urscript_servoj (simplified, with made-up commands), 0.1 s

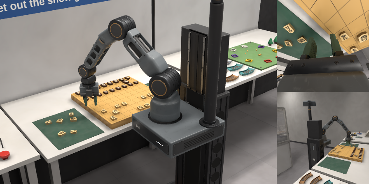R joints 66 38 105 -1 37 54, 242 -412 86, -1 0 -100, -87 49 1, 40. Torso joints 495. Base. Camera 946 1176 968, -48 -76 -44, -84 55 -3
servoj([1.1516, 0.6640, 1.8347, -0.0108, 0.6504, 0.9429])
rq_move(147)
set_torso([0.495])
set_base([0.000, 0.000, 0.0000])

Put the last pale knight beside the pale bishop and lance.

servoj([1.0551, 0.7550, 1.6608, 0.0014, 0.7249, 1.1253])
